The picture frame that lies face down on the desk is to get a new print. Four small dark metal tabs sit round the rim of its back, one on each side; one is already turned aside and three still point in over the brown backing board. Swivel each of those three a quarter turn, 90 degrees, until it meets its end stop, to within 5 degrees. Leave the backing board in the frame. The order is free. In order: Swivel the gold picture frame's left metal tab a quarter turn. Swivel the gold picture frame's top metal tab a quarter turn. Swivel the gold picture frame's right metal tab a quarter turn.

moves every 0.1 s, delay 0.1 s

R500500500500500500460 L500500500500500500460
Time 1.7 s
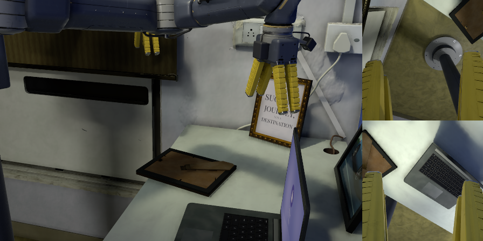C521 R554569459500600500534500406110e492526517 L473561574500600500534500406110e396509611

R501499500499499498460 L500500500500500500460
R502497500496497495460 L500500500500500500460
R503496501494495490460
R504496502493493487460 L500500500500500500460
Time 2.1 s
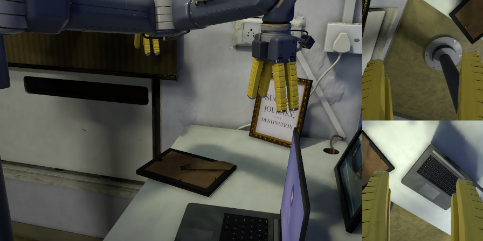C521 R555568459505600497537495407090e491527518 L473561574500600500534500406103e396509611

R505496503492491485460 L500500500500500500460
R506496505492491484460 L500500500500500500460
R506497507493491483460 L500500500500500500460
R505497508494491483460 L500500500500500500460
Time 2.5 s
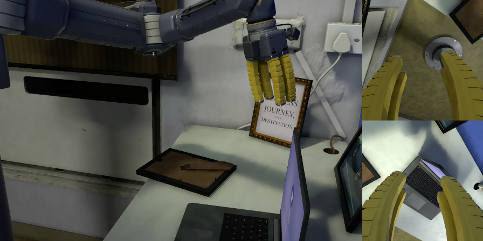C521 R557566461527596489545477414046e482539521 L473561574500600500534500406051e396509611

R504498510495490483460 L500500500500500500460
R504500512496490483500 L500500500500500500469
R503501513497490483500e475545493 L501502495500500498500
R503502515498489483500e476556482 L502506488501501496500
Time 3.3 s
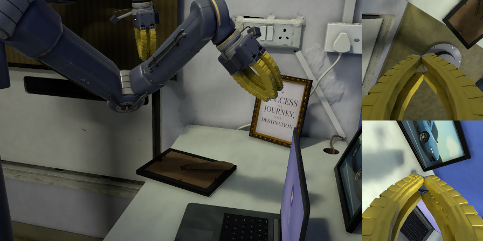C521 R559567473570571496550448431000e463578512 L475566565509600503533499406000e397514611

R490514530504483489500e473546462 L505522470503501490500
R486517533505482491500e473540463 L504523471502501490500
R482522535505481496500e474533467 L505523472502501491500
R477526535504480500500e476525475 L505524472503501491500
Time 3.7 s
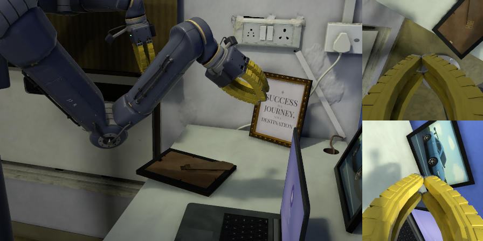C521 R554573486578560517557443440000e453598496 L477575553523597507532499405000e400523608

R473529534503481505500e479517484 L505524472503501490500
R471531530501482509500 L504525473502501490500
R471532525498483512500 L504526474502501490500
R471532520496485513500 L504526473503502490500
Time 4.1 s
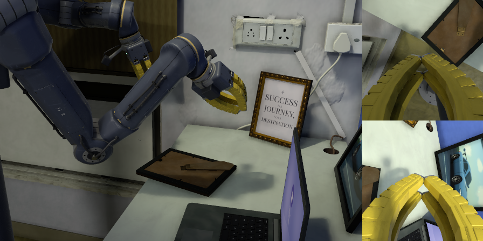C521 R542584499566565538575450456000e444606488 L479585542535593510531499405000e403534603

R472531516494486514500 L504526474503502490500
R472531513492487515500e508512468 L504527475503501490500
R474531510490488515500e513512462 L504528476503501490500
R475531507489489514500e516511458 L504527475503501490500
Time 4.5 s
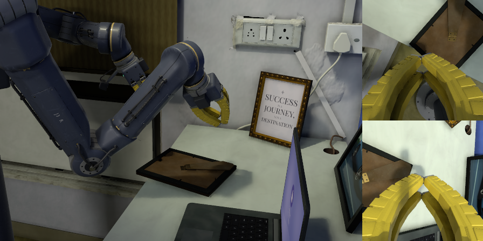C521 R530597506545580541589462476000e443611479 L481596532548587514529499404000e405546596

R476530505489489514500e521509454 L503528476502501490500
R477530503488490513500e529506445 L504529477502501490500
R478529502487490512500e542500430 L503529478503501490500
R479530499487491512500e550492427 L503528478503501490500
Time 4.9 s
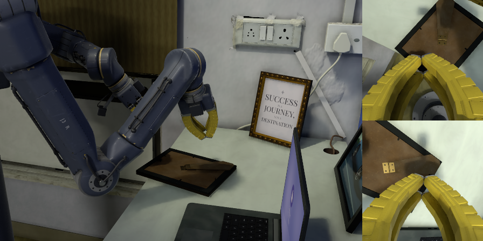C521 R520609508525592531597475495000e450614461 L483608522559579516527499404000e406560588

R481531496486491512500e549485439 L503528478503502490500
R481531495486491511500e541482456 L503529479503502491500
R484528495487493509500e532483472 L503526481502501492500
R488521494490495507500e522487483 L503520485502501493500
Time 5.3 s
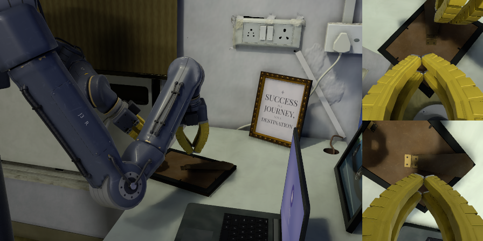C521 R511622507508599513599490512000e469610437 L485620513569570518525500403000e404571580

R494512496494497504500 L501513492
R498505498 L500506497500500498500
R500501499499500501500 L500500499500500499500
hold
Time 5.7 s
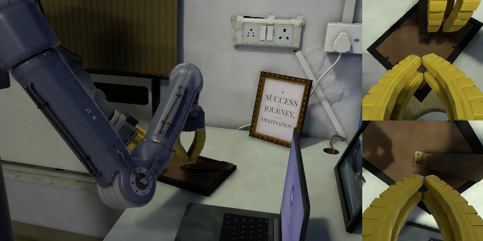C521 R509627506504600505599496516000e475606433 L485624510573566519525500403000e404576575

L500500500
hold
hold
R500506499502499499500 L508511502
R499512497 L516521503500499500500
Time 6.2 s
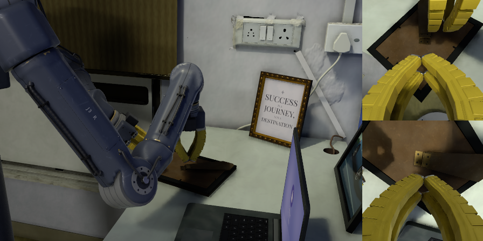C521 R509626506503600505599496516000e475606433 L485624510573565519525500403000e404576576

R498515497 L516524503
R498514497501500499500 L511519502
R497514498 L505514502e502499498
R498514496 L502509500
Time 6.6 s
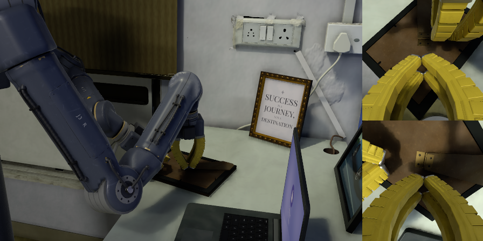C521 R508632505504600508598495517000e467611434 L491633511573565520526500403000e405578573

R500513497 L500508500
R499511498 L499510500
R499510499 L498514500
R500507499 L498518500
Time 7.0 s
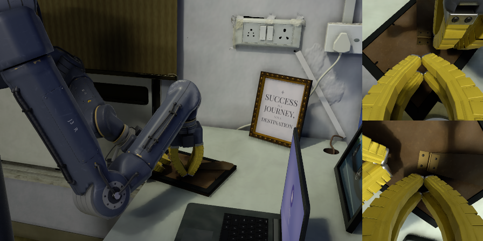C521 R508637504504600508598495517000e460614435 L492635511574565520526500403000e405578572

R500505500 L497521500
L497523500
L496523500
hold
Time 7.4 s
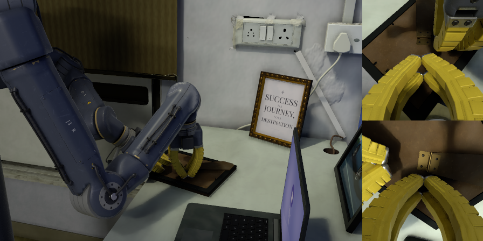C521 R508638504505600508598494517000e458615436 L492636511574564520525500403000e404579572

hold
R499502499
R498503497499499501500
R498503496
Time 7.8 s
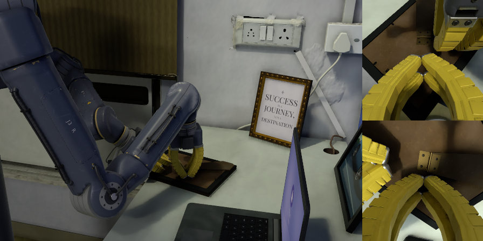C521 R508638503505600507598494517000e458615436 L492636511574564519525500403000e404579572

R498503496498500501500
R498503496
R498503496
R498503497500500501500
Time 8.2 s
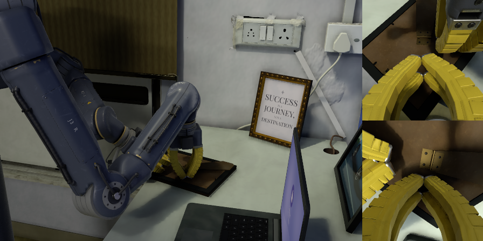C521 R507638502504600505598495517000e460614434 L492636511574564519525500403000e404579572

hold
hold
R499501498
R499500498
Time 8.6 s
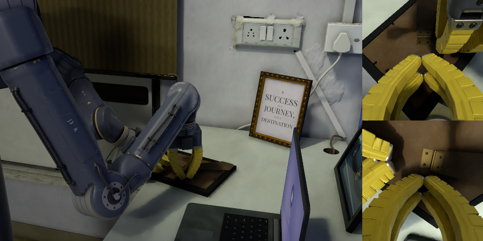C521 R507638502503600505598496517000e460614434 L492636511574564519525500403000e404579572

R499499498
R499498498
R499497498
R499497499
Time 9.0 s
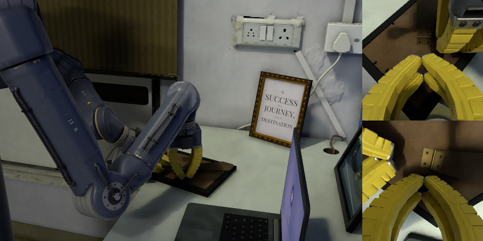C521 R506638502503600506598496517000e460614433 L492636511574565519525500403000e404579572

R500498500 L497522501
R501499501
R502500502
R503502504
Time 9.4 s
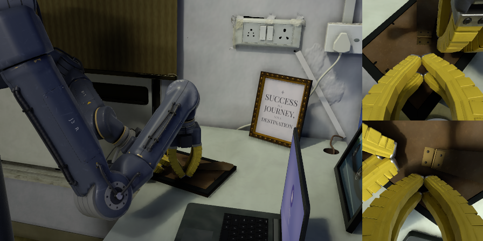C521 R506637501503600505598496517000e462613432 L492636511574565519525500403000e404579572

R503505503e499501503
R502506501
R499505497
R497502496
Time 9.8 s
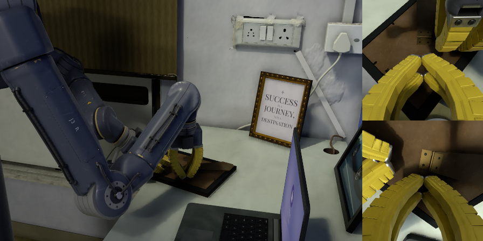C521 R507638502503600505598496517000e461613434 L492636511574565519525500403000e404579571

R497500495
R498499495
R498498496
R499498496
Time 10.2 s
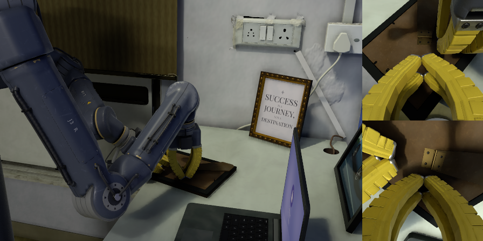C521 R506638501503600506598496517000e461614432 L492636511574565519525500403000e405579571

R499499496
R499499496
R498500496
R498501495
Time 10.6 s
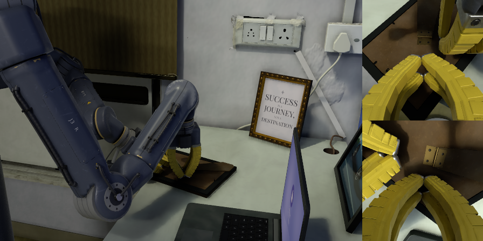C521 R505636500503600506598496517000e462613431 L492636511574565519525500403000e405579571

hold
R499503497
hold
R501501499
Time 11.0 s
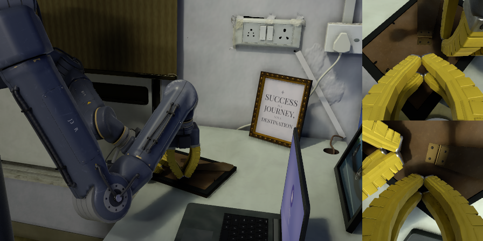C521 R505636499503600505598496517000e462613430 L492636511574565519525500403000e405579571

R504498505
R508495514
R510495530498497500500
R509496542497494499500
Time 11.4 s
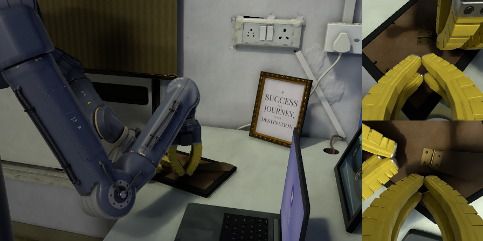C521 R507635503503600505598496517000e464612432 L492636511574565519525500403000e405579571

R501498546496492499500
R492500543496492499500e513491534
R480503540496492499500e506494529
R473505534497492499500e499497525
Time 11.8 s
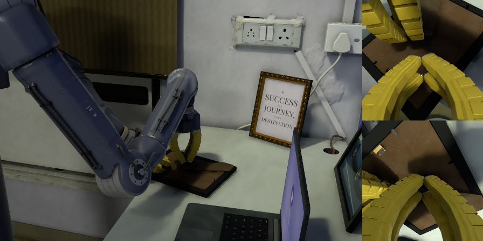C521 R505634521504600499596496528000e471608447 L492636511574565519525500403000e405579571

R478508522498495499500
R490510510
R498510502
R499508501
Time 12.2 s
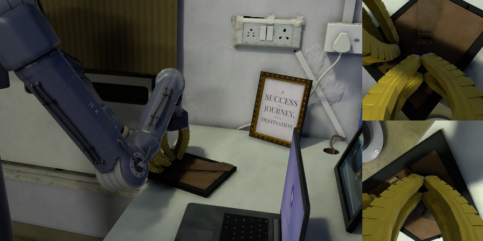C521 R498638529506600496594496534000e469608454 L492636511574565519525500403000e405579571

hold
hold
hold
R500503500500501500500
R499502500500503500500
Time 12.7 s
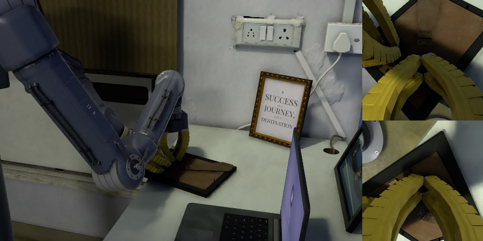C521 R498638529505600497594496534000e467609455 L492636511574565519525500403000e404579571

R498502501
R497503502
R496503502
R496503502
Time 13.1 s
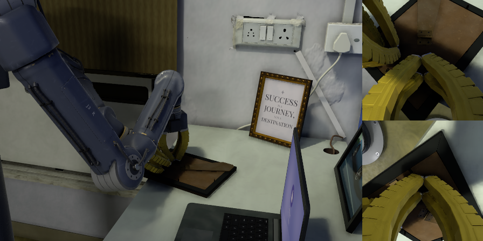C521 R497638529506600497595496531000e466609455 L492636511574565519525500403000e405579571

R496503502
hold
hold
hold
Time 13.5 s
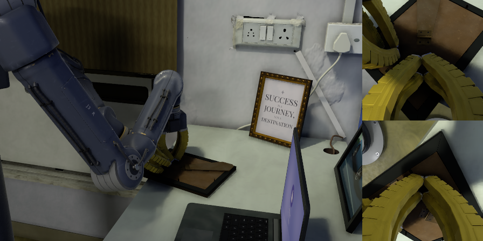C521 R497638529506600497595495531000e466609455 L492636511574565519525500403000e404579571

R497501502
R497500502500499501500
R497499502
R498498502
R498497502
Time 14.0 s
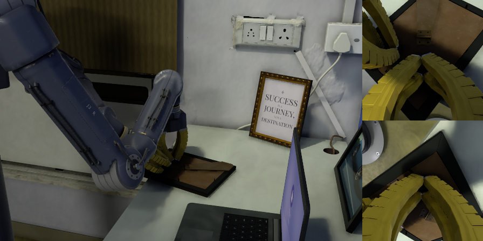C521 R497638529506600497595496532000e467609455 L492636511574565519525500403000e404579571

R498496502
hold
R499498501
R502500499
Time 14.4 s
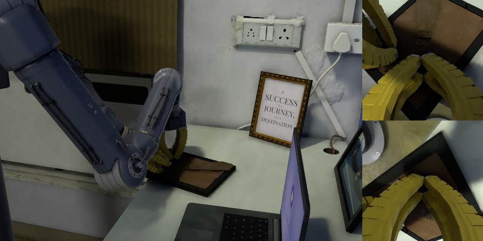C521 R496637529506600497595496532000e468609455 L492636511574565519525500403000e404579571

R504501498
R504504498
R502506499
R499505501
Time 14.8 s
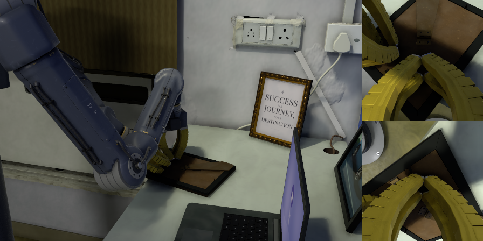C521 R497637529505600497595496532000e468609454 L492636511574565519525500403000e404579571

R497502503
R496500503
R496499503
R496498503 Le499503497
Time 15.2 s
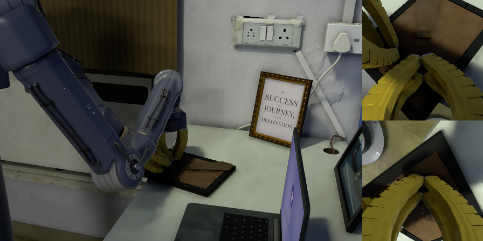C521 R497638529505600497595496532000e466609455 L492636511574565519525500403000e404579571

R497497503
R498497503
R498498503
R497498503
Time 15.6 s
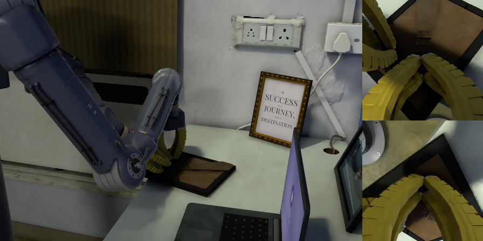C521 R495637530505600497595496532000e467609455 L492636511574565519525500403000e405578572

R497499504
R497499504
R496499504
R497499503
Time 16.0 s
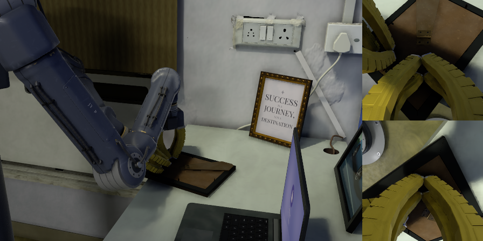C521 R495637530506600497595496532000e467609455 L492636511574565519525500403000e405578572

R499498502
R505495499
R512492495500501501500
R521492490498505503500e525487492
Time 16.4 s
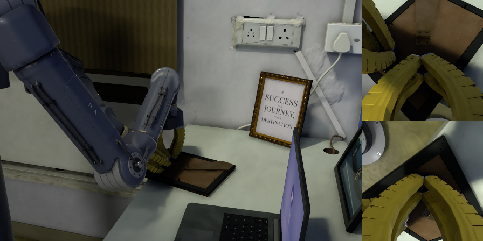C521 R495636530505600497594496533000e468608455 L492636511574565519526500403000e405578572

R526496485496510506500e532482491
R528499484495512508500e529482493
R526503486495512508500e521486497
R518508492497508505500e508494501
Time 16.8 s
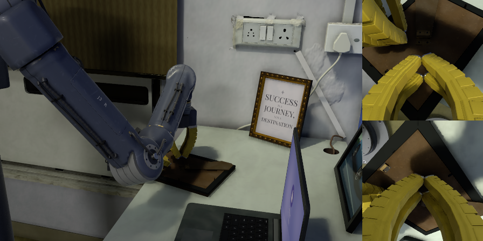C521 R504634525498600492598503522000e479602452 L492636511574565519526500403000e405578572

R508510499e497502504
R501510502
R501508502
hold
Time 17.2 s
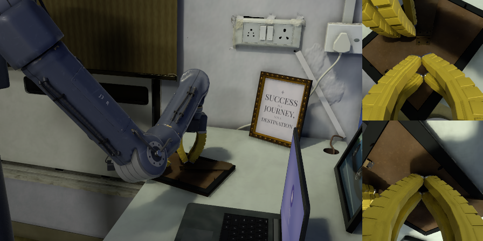C521 R509637523493599489599509515000e480602453 L492636511574565519526500403000e405578572

hold
hold
R502503503501498500500
R502503506502496499500
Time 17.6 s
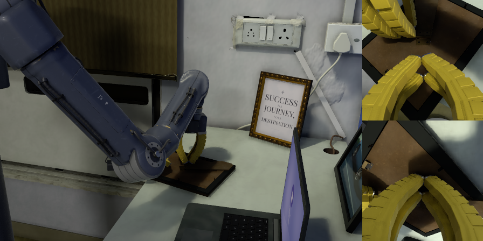C521 R509638523493599489599508514000e479602454 L492636511574565519526500403000e405578572

R503504507504497498500
R503505506505498497500
hold
R502502503
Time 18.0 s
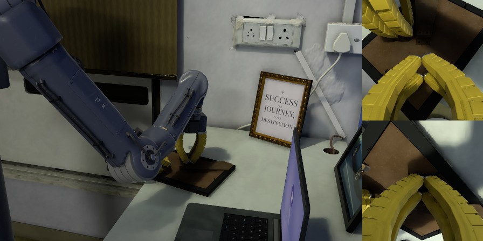C521 R509638525496600493598505518000e476604455 L492636511574565519526500403000e405578572

R502502503
hold
R502502503
hold
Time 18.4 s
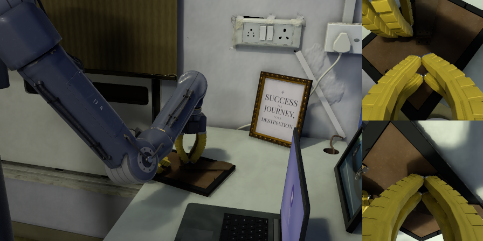C521 R509638525497600494598504518000e475605455 L492636511574565519526500403000e405578572

hold
R502500503
R502499503
R502498503
R502497504501500500500
